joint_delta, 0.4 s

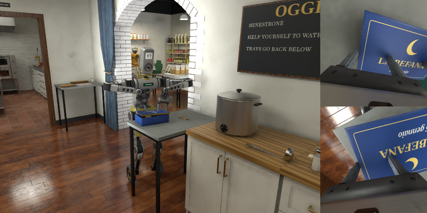R joints 101 57 -109 136 -94 73 78, 313 -164 116, 6 11 -99, -2 99 11, 81. L joints 96 37 -104 131 82 -70 96, 310 66 108, 6 -17 -98, 1 -99 17, 82. Torso joints 446. Base. Camera 2332 -956 743, -87 43 -25, 44 90 0

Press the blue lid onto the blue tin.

R499524500501502495476498 L495478506491497505514498 B500500500
